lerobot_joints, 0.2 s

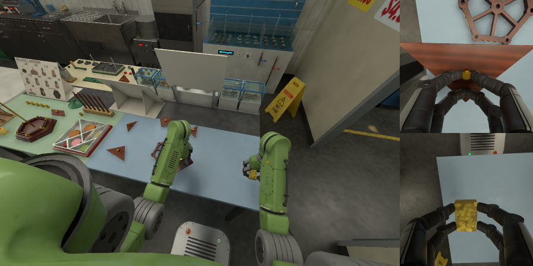R joints -5 -29 67 78 114 155 29, 422 -170 992, 1 0 -100, 1 100 0, 32, tips 18 -24 146, 18 24 146, -18 24 145, -18 -24 145. L joints -3 -34 74 69 127 139 -50, 423 178 966, 0 0 -100, 100 0 0, 9, tips 18 12 146, 18 -13 146, -18 -5 145, -18 5 145. Torso joints 814. Base. Camera 105 16 1653, 59 15 -79, 24 -97 0
{"right_j1.pos": -4.9, "right_j2.pos": -29.3, "right_j3.pos": 67.4, "right_j4.pos": 77.7, "right_j5.pos": 113.7, "right_j6.pos": 155.0, "right_j7.pos": 29.2, "right_grip.pos": 25, "right_thumb_x.pos": 18.0, "right_thumb_y.pos": -24.2, "right_thumb_z.pos": 145.9, "right_index_x.pos": 18.4, "right_index_y.pos": 23.6, "right_index_z.pos": 145.6, "right_middle_x.pos": -18.4, "right_middle_y.pos": 23.6, "right_middle_z.pos": 145.3, "right_ring_x.pos": -18.4, "right_ring_y.pos": -23.9, "right_ring_z.pos": 145.2, "left_j1.pos": -2.9, "left_j2.pos": -34.2, "left_j3.pos": 73.7, "left_j4.pos": 69.2, "left_j5.pos": 127.0, "left_j6.pos": 139.0, "left_j7.pos": -50.0, "left_grip.pos": 7, "left_thumb_x.pos": 18.4, "left_thumb_y.pos": 11.7, "left_thumb_z.pos": 145.5, "left_index_x.pos": 18.4, "left_index_y.pos": -12.9, "left_index_z.pos": 145.8, "left_middle_x.pos": -18.4, "left_middle_y.pos": -4.5, "left_middle_z.pos": 145.0, "left_ring_x.pos": -18.4, "left_ring_y.pos": 4.6, "left_ring_z.pos": 145.1, "t1.pos": 813.9, "forward.pos": 0.0, "left.pos": 0.0, "turn_left.pos": 0.0}

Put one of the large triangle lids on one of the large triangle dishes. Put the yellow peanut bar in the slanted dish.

{"right_j1.pos": -5.0, "right_j2.pos": -29.4, "right_j3.pos": 67.5, "right_j4.pos": 77.8, "right_j5.pos": 113.6, "right_j6.pos": 155.1, "right_j7.pos": 29.2, "right_grip.pos": 13, "right_thumb_x.pos": 18.1, "right_thumb_y.pos": -6.8, "right_thumb_z.pos": 139.9, "right_index_x.pos": 19.4, "right_index_y.pos": -2.4, "right_index_z.pos": 135.6, "right_middle_x.pos": -17.4, "right_middle_y.pos": -2.4, "right_middle_z.pos": 134.8, "right_ring_x.pos": -17.4, "right_ring_y.pos": 3.1, "right_ring_z.pos": 133.7, "left_j1.pos": -2.9, "left_j2.pos": -34.3, "left_j3.pos": 73.8, "left_j4.pos": 69.2, "left_j5.pos": 127.0, "left_j6.pos": 139.0, "left_j7.pos": -50.1, "left_grip.pos": 0, "left_thumb_x.pos": 18.4, "left_thumb_y.pos": -18.6, "left_thumb_z.pos": 126.8, "left_index_x.pos": 19.4, "left_index_y.pos": 29.1, "left_index_z.pos": 116.8, "left_middle_x.pos": -18.4, "left_middle_y.pos": 34.2, "left_middle_z.pos": 114.2, "left_ring_x.pos": -18.4, "left_ring_y.pos": -34.3, "left_ring_z.pos": 114.2, "t1.pos": 814.0, "forward.pos": 2.6, "left.pos": 45.2, "turn_left.pos": 0.0}
